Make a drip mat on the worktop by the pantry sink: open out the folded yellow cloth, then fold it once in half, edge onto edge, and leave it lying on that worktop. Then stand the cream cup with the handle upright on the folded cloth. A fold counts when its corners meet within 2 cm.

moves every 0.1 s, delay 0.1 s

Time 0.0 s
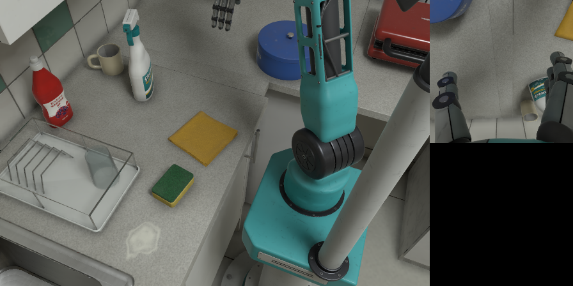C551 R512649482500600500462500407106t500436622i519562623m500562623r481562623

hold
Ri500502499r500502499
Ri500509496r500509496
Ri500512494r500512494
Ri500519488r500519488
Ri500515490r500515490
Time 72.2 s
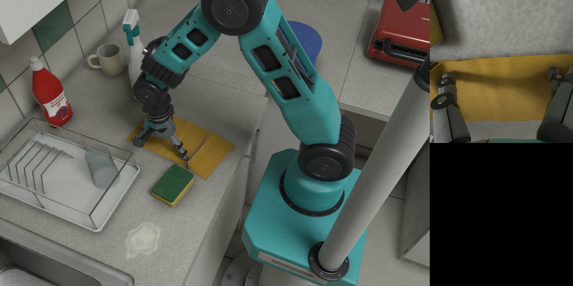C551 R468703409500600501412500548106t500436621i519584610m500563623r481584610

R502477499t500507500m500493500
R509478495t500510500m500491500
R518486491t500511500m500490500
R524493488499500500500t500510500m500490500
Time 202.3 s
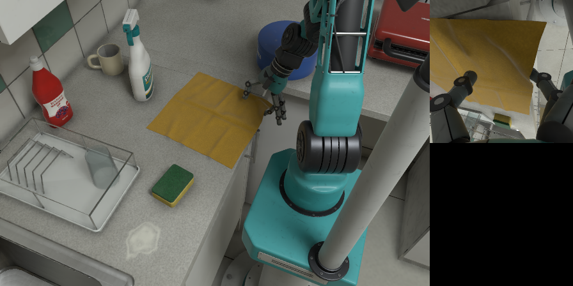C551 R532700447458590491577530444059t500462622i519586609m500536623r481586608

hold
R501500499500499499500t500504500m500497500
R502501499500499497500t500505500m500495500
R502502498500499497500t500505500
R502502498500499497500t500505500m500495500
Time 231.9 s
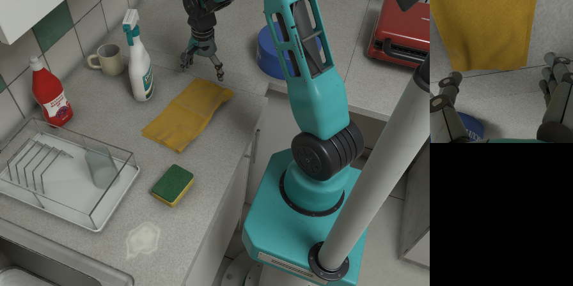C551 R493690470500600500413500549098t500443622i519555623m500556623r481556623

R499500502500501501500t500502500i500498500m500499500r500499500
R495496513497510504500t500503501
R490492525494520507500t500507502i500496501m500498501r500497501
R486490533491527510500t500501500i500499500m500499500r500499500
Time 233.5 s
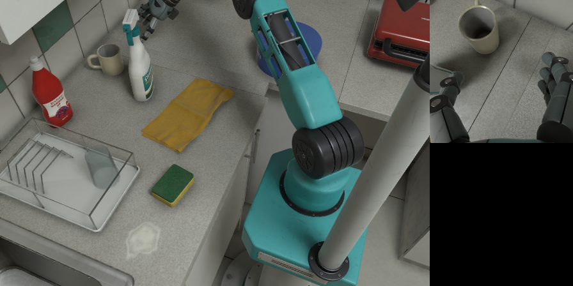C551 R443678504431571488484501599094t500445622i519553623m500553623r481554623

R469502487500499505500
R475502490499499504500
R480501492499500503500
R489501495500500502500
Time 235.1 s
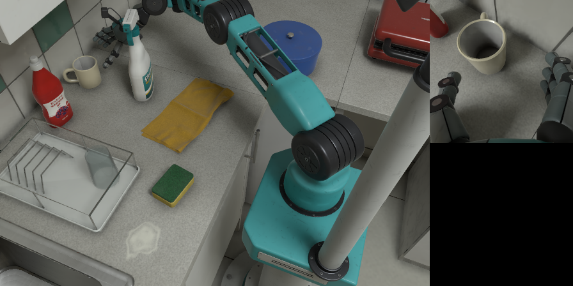C551 R417687486426563475468500595100t500442621i519557623m500557623r481557623

R487511487500497500500
R487512488500497500500
R488511490
R490509494500499500500
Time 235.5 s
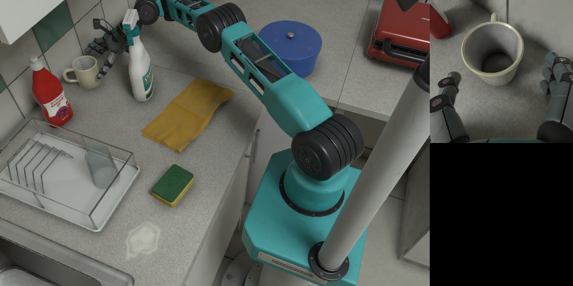C551 R412692480428563471463500593100t500442622i519557623m500557623r481557623

R495505497
hold
hold
hold
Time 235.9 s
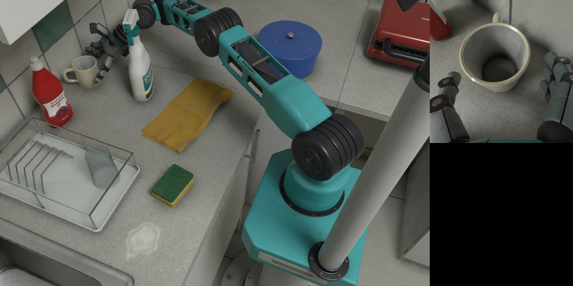C551 R410694479428563471463500593100t500442622i519557623m500557623r481557623

R498499499499500502500
R496499497498499504500
R495499496498499505500
R495499496498499504500
R495498496499499504500
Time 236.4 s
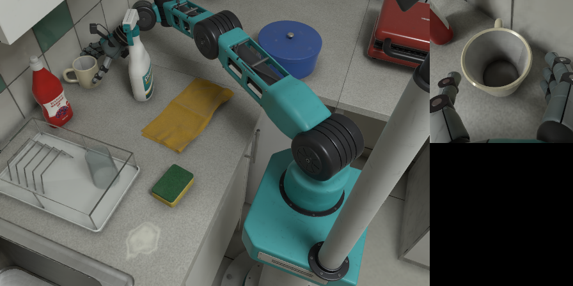C551 R408694478425559469462500592100t500442622i519557623m500557623r481557623

R496500496499500504500
R498499497499500503500
R499500499
hold
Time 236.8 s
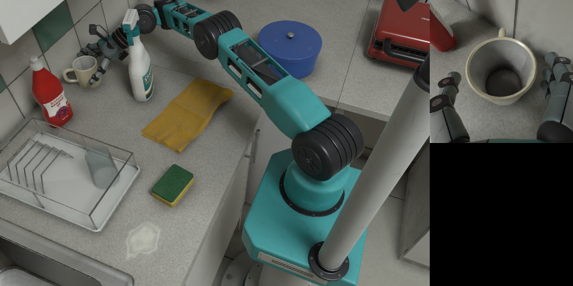C551 R407693476423554467461500592100t500442622i519557623m500557623r481557623

R500500500
Rt500503500i500499500m500497500r500497500
Rt500507500i500495500m500494500r500494500
Rt500510500i500492500m500491500r500491500
Rt500511500i500490500m500490500r500490500
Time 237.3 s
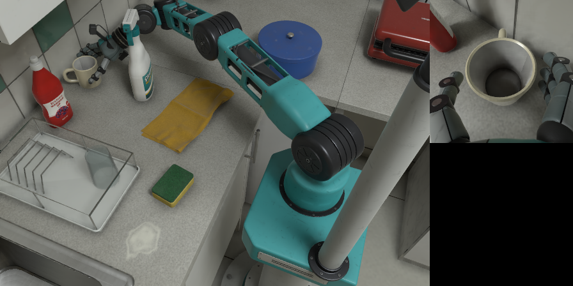C551 R407693476423554467461500592091t500446622i519553623m500552623r481553623

Ri500489500m500489500r500489500
Rt500506500i500489500m500489500r500489500
Rt500505500i500489500m500494500r500494500
Rt500506500i500495500m500495500r500494500
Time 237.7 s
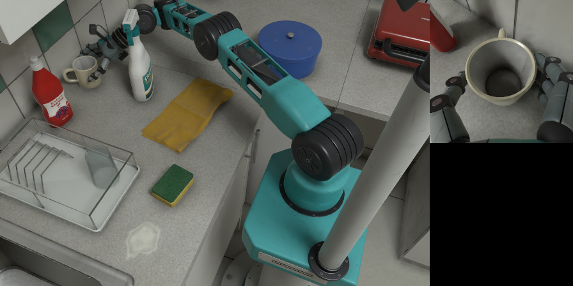C551 R407693476423554467461500592071t500455622i519541623m500540623r481540623

Rt500508500i500495500m500501500r500495500
Rt500499500i500499500m500499500r500499500
Rt500504500i500495499m500495500r500497500
Rt500511500i500492499m500492500r500493500
Rt500517500i500490500m500490500r500491500
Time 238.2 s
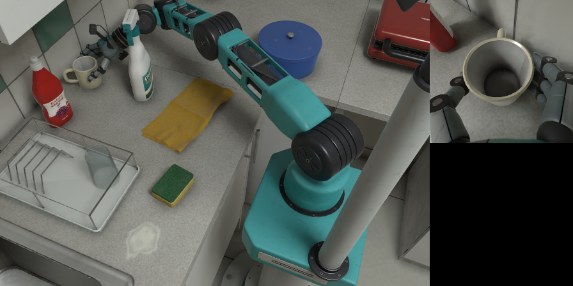C551 R407693476423554467461500592066t500457622i519537623m500538623r481537623

hold
Rt500520498i500488499m500488499r500489499
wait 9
R503495503
R507490506
R513487512500502500500
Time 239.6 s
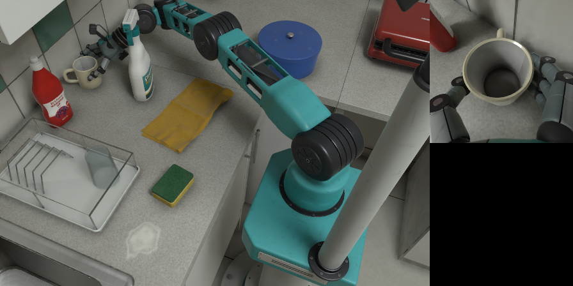C551 R407693477423555467461500592064t500458622i519536623m500537623r481536623

R517487518500503500500
R522487522500504500500
R523491522500505500500
R524490523500506500500
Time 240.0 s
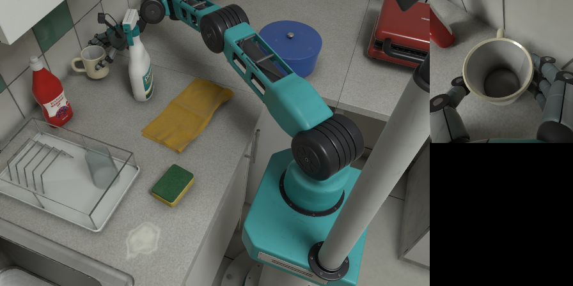C551 R414688484422555470465500594064t500458622i519536623m500537623r481536623

R523493522500506500500
R522494520500505500500
R519495517500504500500
R511497510
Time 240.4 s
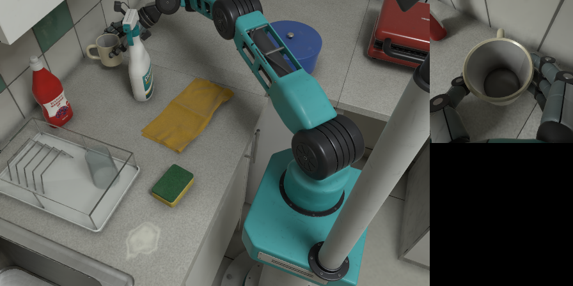C551 R424684493419554477473500596064t500458622i519536623m500537623r481536623

R504498504500501500500
hold
hold
R512499507500502500500
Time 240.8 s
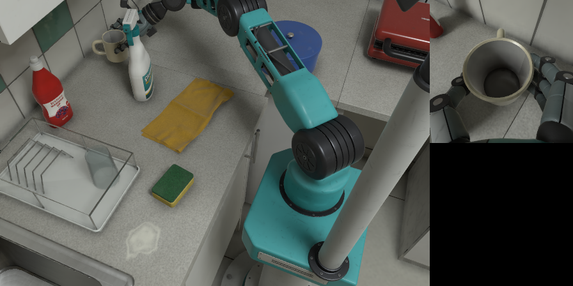C551 R427683496419554479475500597064t500458622i519536623m500537623r481536623

R526498516500504500500
R538497522500506500500
R544497521500506500500
R550498513500504500500
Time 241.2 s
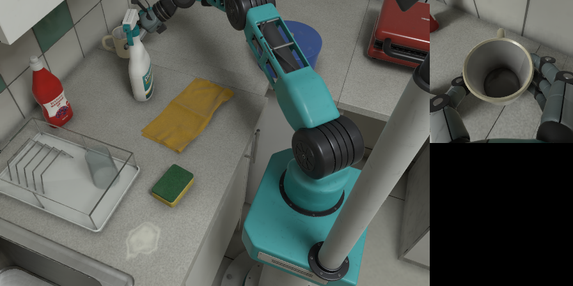C551 R436683502418554483480500598064t500458622i519536623m500537623r481536623

R552499504
R554498494500499500500
R552499486500497500500
R548499479500496499500
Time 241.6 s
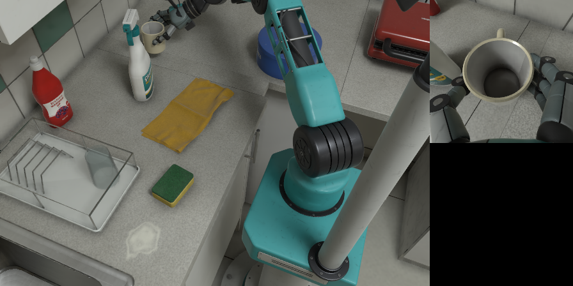C551 R458682505417554486483500599064t500458622i519536623m500537623r481536623

R546500472500494499500
R540500464500493500500
R534500459499493500500
R527499454499492500500
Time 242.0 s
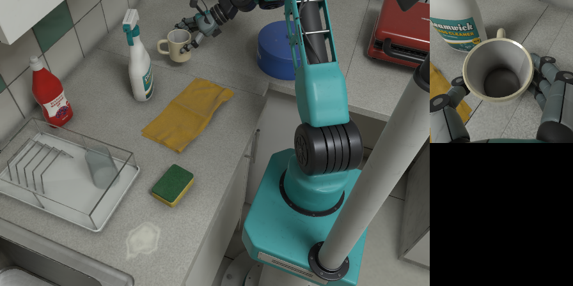C551 R478682493418554481476499597064t500458622i519536623m500537623r481536623

R521500450500491500500
R509501448500492499500
R500502447500494499500
R492502448500494499500
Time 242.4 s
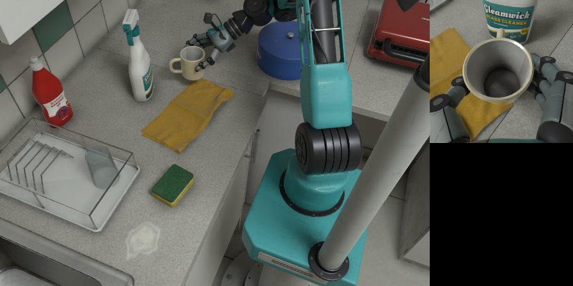C551 R487682472421554472466499594064t500458622i519536623m500537623r481536623

R488502451499495500500
R487503456499495500500
R489505462500496500500
R490509469500497500500
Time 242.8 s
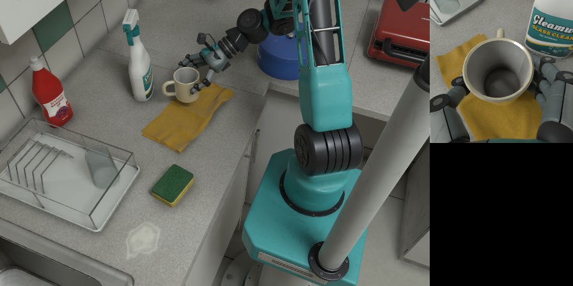C551 R483684451423554466459500591064t500458622i519536623m500537623r481536623

R491511475
R493511484
R495510489
R497506494
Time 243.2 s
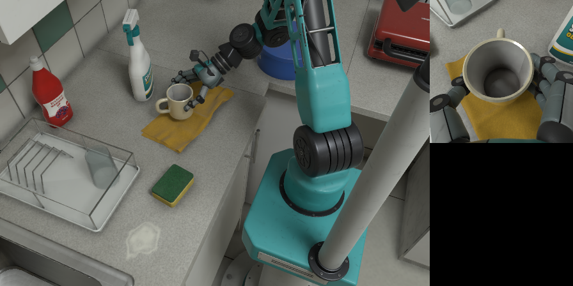C551 R479688440424554464457500590064t500458622i519536623m500537623r481536623

hold
hold
hold
R500500501
R500502501
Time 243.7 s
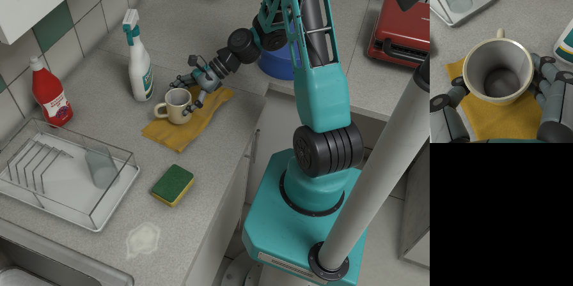C551 R479690438424554464457500590064t500458622i519536623m500537623r481536623

R500503500
R501503500
R501503500
R500503500
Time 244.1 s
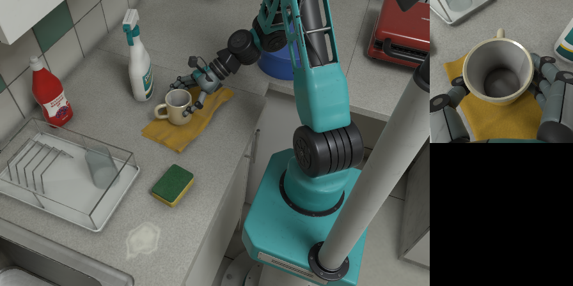C551 R479691438424554464457500590064t500458622i519536623m500537623r481536623

R500503500
R500504500
R500504500
R500503500
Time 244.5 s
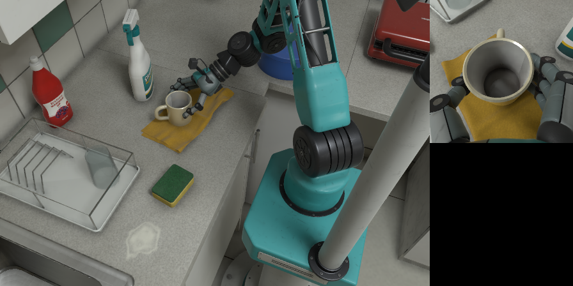C551 R479693439424554464457500590064t500458622i519536623m500537623r481536623

R500503500
R500503500
R500499500
hold
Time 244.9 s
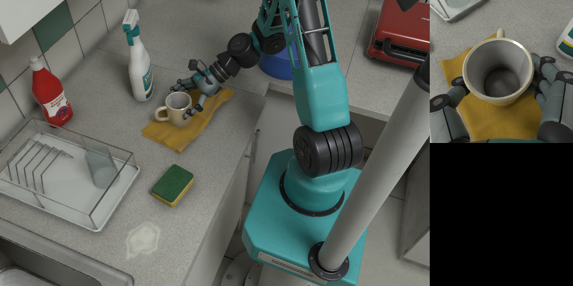C551 R479693438424554464457500590064t500458622i519536623m500537623r481535623

R500500500
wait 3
Rt500514499i500491499m500491499r500492499
Rt500505500i500497500m500497500r500497500
Rt500499500i500501500m500501500r500501500
hold
Ri500501500m500501500r500501500
Rt500499500i500501500m500501500r500501500
Rt500497500i500503500m500503500r500503500
Rt500494500i500509500m500507500r500509500
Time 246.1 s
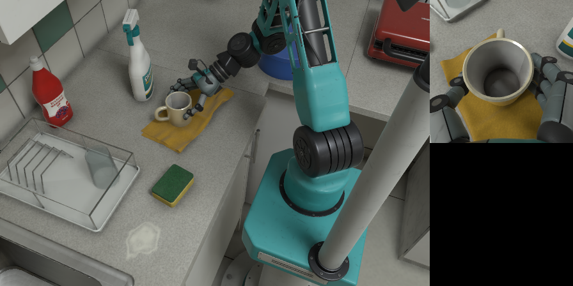C551 R479693439424554464457500590068t500456622i519538623m500539623r481537623

Rt500492500i500511500m500510500r500511500
Rt500490500i500512500m500511500r500512500
Rt500490500i500511500m500511500r500511500
Rt500494500r500508500
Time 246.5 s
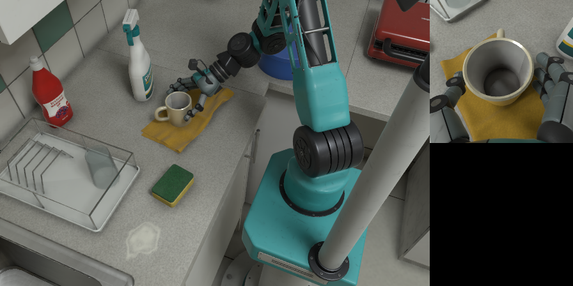C551 R479693439424554464457500590085t500448622i519549624m500548623r481548623

hold
hold
hold
hold
hold
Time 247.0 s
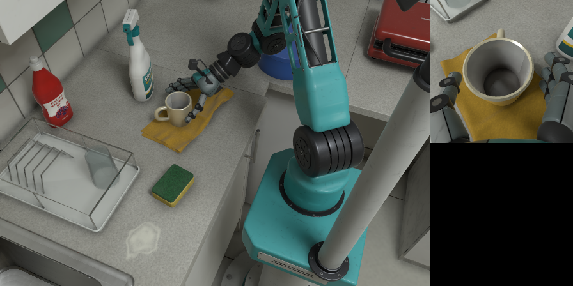C551 R479693439424554464457500590098t500442622i519556624m500555623r481556623

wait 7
R501499500
R506495502
R512489505
R517483509
R521477511500500499500
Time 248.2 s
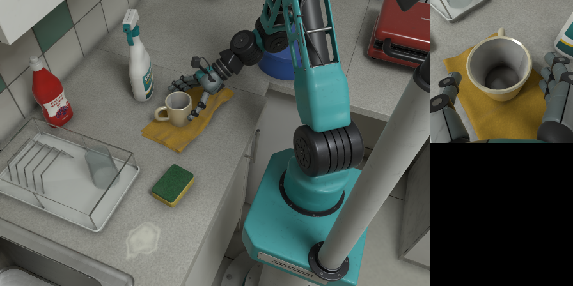C551 R481691440424554464457500590098t500442622i519556624m500555623r481556623

R522471513502498497500
R521466516504495494500
R515464516505493490500
R510463516506491488500
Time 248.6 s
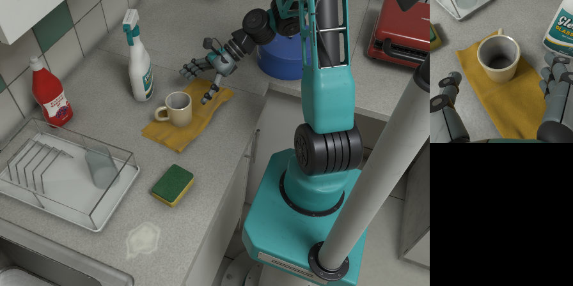C551 R490679445428559463454499589098t500442622i519556624m500555623r481556623

R507465515507491488500
R506470513507492489500
R504475510505493491500
R503479509504494493500
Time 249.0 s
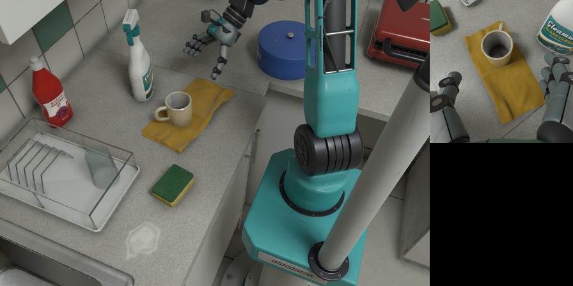C551 R494665451444574462443499582098t500442622i519556624m500555623r481556623

R502488506503497496500
hold
hold
hold
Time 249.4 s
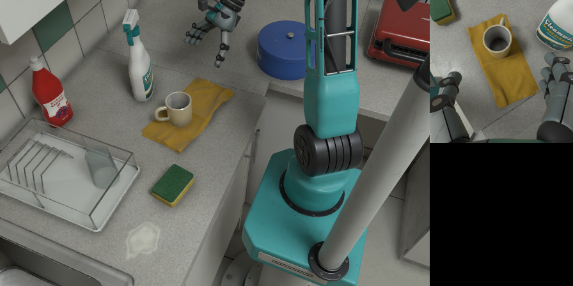C551 R496659454451579463439500579098t500442622i519556624m500555623r481556623

hold
hold
hold
hold
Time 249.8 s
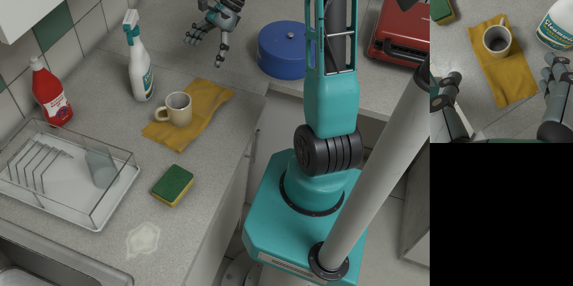C551 R496659454451579463439500579098t500442622i519556624m500555623r481556623

hold
hold
hold
hold
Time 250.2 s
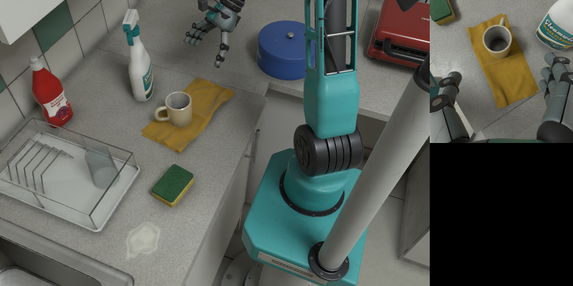C551 R496659454451579463439500579098t500442622i519556624m500555623r481556623

done
